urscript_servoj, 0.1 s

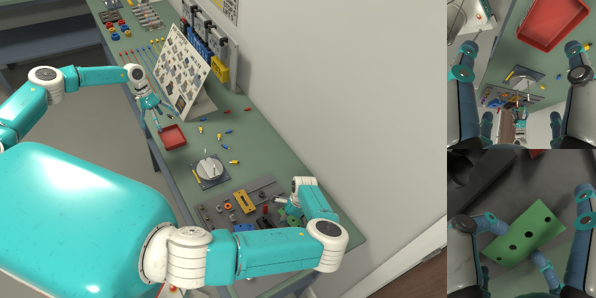R joints 48 68 -74 79 84 -60 55, 446 -469 19, 0 0 -100, 84 -54 0, 42, tips 0 -29 111, 82 0 118, 0 27 111, -82 0 118. L joints 80 37 -87 58 -57 65 60, 567 137 167, -8 -44 -90, 81 49 -32, 126, tips 0 73 123, 73 0 123, 0 -73 123, -73 0 123. Torso joints 580. Base. Camera -145 -409 1057, 59 22 -77, 39 -92 3
servoj([0.8358, 1.1825, -1.3002, 1.3824, 1.4715, -1.0524, 0.9521]) # right
rq_move(169) # right
set_thumb([0.000, -0.029, 0.111]) # right
set_index([0.082, 0.000, 0.118]) # right
set_middle([0.000, 0.027, 0.111]) # right
set_ring([-0.082, 0.000, 0.118]) # right
servoj([1.4022, 0.6460, -1.5197, 1.0038, -0.9979, 1.1399, 1.0554]) # left
rq_move(0) # left
set_thumb([0.000, 0.073, 0.123]) # left
set_index([0.073, 0.000, 0.123]) # left
set_middle([0.000, -0.073, 0.123]) # left
set_ring([-0.073, 0.000, 0.123]) # left
set_torso([0.580])
set_base([0.000, 0.000, 0.0000])

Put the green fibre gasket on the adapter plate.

servoj([0.8701, 1.2180, -1.3006, 1.4439, 1.4806, -1.0865, 0.9861]) # right
rq_move(199) # right
set_thumb([0.000, -0.026, 0.110]) # right
set_index([0.079, 0.000, 0.120]) # right
set_middle([0.000, 0.023, 0.109]) # right
set_ring([-0.081, 0.000, 0.120]) # right
servoj([1.4026, 0.6470, -1.5194, 1.0045, -0.9976, 1.1404, 1.0554]) # left
set_base([0.000, 0.000, 0.0003])
